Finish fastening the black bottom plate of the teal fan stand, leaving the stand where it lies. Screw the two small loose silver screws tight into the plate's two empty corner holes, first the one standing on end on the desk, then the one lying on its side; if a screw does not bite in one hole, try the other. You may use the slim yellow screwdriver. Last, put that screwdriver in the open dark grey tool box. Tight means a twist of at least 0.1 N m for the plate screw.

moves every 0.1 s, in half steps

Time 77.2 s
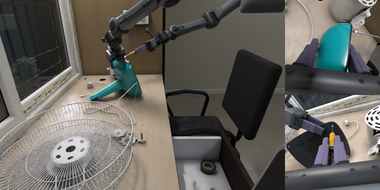C523 R487558565414532461467524591012e618518612 L460571541495576565585469543063e523482459

hold
hold
hold
hold
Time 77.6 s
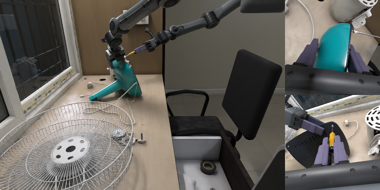C523 R487559565414532461468524591012e618518612 L459571540494576565585470543062e523482459

hold
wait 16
R497502496
R497504494493504497500
R497504494459516482500
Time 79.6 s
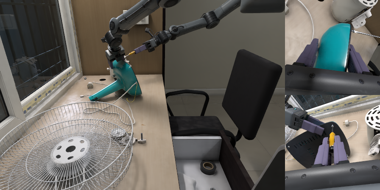C523 R486559565414532461469526591012e618518611 L459571541494576565585470543062e523482459

R497502494422528468500
R497502494407534460500
R497502494402536457500
R497502494402538457500
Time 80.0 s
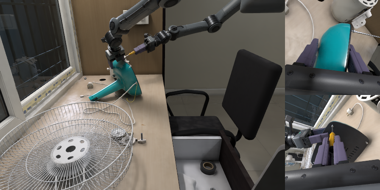C523 R486558565414532460504581558012e620525605 L459571540494576565585470543062e523482459

R497502492402538458500
R497504494402538459500
R497504494402536459500
R495502495402536457500e499522439
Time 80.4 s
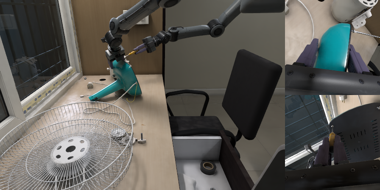C523 R486558564414532461540590486012e622531595 L459571540494576565585470544062e523482459

R497502494402536457500
R497504494400538459500
R497504494400538459500
R497504494402536458500e493500453
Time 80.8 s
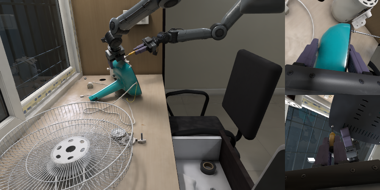C523 R486558564414531461549539422012e622534582 L459571540494576565585470544062e523482459

R497504496402536457500e494498473
R497504496402536457500e495496493
R497504496402536457500e496498501
R497504494402536457500e496498499
